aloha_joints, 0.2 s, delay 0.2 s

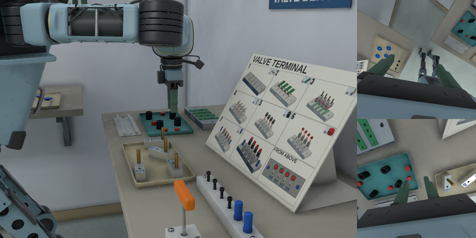R joints 114 51 -101 113 -93 81 -98, 454 -236 98, 0 0 -100, -33 -94 0, 38. L joints 10 127 45 121 -44 92 -129, 330 279 390, 0 0 -100, 0 -100 0, 110. Torso joints 442. Base. Camera -84 -1206 381, 48 83 -28, 87 -50 -1
[0.177, 2.224, 0.783, 2.108, -0.776, 1.605, -2.254, 1.00, 1.989, 0.883, -1.758, 1.971, -1.627, 1.409, -1.716, 0.35, 0.442, 0.000, 0.000, 0.000]

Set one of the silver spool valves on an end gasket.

[0.177, 2.224, 0.782, 2.108, -0.777, 1.606, -2.255, 1.00, 1.976, 1.193, -1.771, 2.251, -1.690, 1.424, -1.711, 0.32, 0.442, 0.000, 0.000, 0.000]
